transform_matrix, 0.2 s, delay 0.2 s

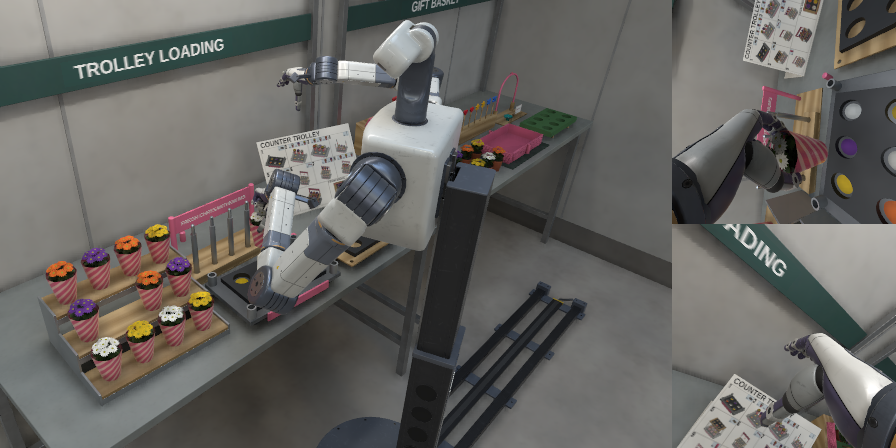R 579 -480 485, 37 -21 -91, 78 -45 43, 96, tips 15 -12 123, 21 106 124, 4 106 125, -13 107 122, -28 104 102. L 474 -81 237, 38 18 -91, -41 91 0, 62, tips 15 -8 124, 24 -85 125, 6 -85 125, -10 -42 56, -22 -41 51. Base. Camera -211 1174 1132, 29 -80 -53, -93 -37 6
right matrix: 0.500 0.785 0.367 0.579 0.866 -0.452 -0.214 -0.480 -0.002 0.425 -0.905 0.485; gripper: 0.096; thumb: 0.015 -0.012 0.123; index: 0.021 0.106 0.124; middle: 0.004 0.106 0.125; ring: -0.013 0.107 0.122; little: -0.028 0.104 0.102
left matrix: -0.826 -0.413 0.384 0.474 -0.373 0.911 0.177 -0.081 -0.422 0.003 -0.906 0.237; gripper: 0.062; thumb: 0.015 -0.008 0.124; index: 0.024 -0.085 0.125; middle: 0.006 -0.085 0.125; ring: -0.010 -0.042 0.056; little: -0.022 -0.041 0.051
base: 0.000 0.000 0.000

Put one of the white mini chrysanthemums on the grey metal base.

right matrix: 0.499 0.784 0.368 0.579 0.866 -0.451 -0.214 -0.480 -0.002 0.425 -0.905 0.485
left matrix: -0.837 -0.380 0.393 0.437 -0.346 0.925 0.158 -0.155 -0.423 -0.004 -0.906 0.183; gripper: 0.047; thumb: 0.015 -0.023 0.123; index: 0.024 -0.078 0.125; middle: 0.006 -0.077 0.124; ring: -0.010 -0.042 0.057; little: -0.021 -0.041 0.052
